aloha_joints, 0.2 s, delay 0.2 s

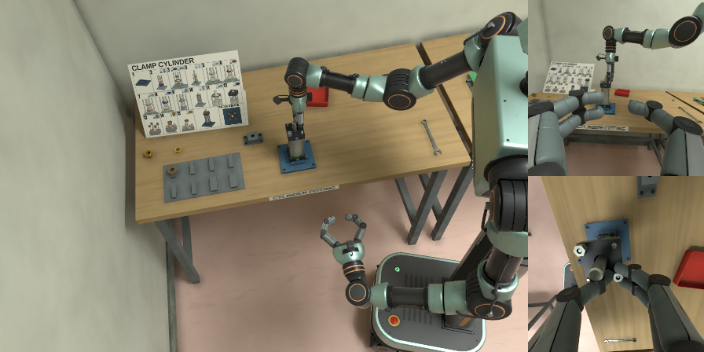R joints 37 5 61 4 -99 71, 606 -278 1039, 0 0 -100, 29 -96 0, 3, tips 0 -12 146, 12 6 146, -12 11 147. L joints -11 11 84 114 -73 -20, 422 95 1080, 37 -92 11, -93 -37 0, 29, tips 0 24 129, 12 -23 131, -12 -23 131. Torso joints 943. Base. Camera 395 754 2317, 19 -52 -84, -97 -21 -9
[-0.189, 0.190, 1.459, 1.982, -1.266, -0.351, 0.23, 0.000, 0.024, 0.129, 0.012, -0.023, 0.131, -0.012, -0.023, 0.131, 0.650, 0.083, 1.073, 0.068, -1.722, 1.238, 0.03, 0.000, -0.012, 0.146, 0.012, 0.006, 0.146, -0.012, 0.011, 0.147, 0.943, 0.000, 0.000, 0.000]

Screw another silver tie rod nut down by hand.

[-0.189, 0.190, 1.460, 1.981, -1.265, -0.351, 0.23, 0.000, 0.024, 0.129, 0.012, -0.022, 0.131, -0.012, -0.023, 0.130, 0.652, 0.084, 1.070, 0.068, -1.722, 1.255, 0.09, 0.000, -0.017, 0.145, 0.012, 0.011, 0.146, -0.012, 0.016, 0.146, 0.943, 0.000, 0.000, 0.000]
